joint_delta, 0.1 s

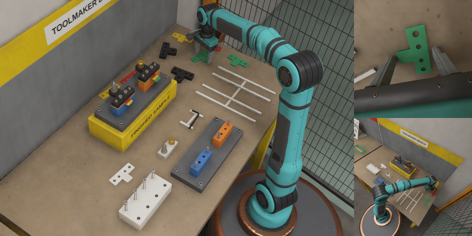R joints 38 6 103 0 71 78, 570 -391 17, 0 0 -100, 90 -44 0, 72. Camera 147 1043 1292, 22 -62 -76, -91 -41 7

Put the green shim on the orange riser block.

R500501502500497500500
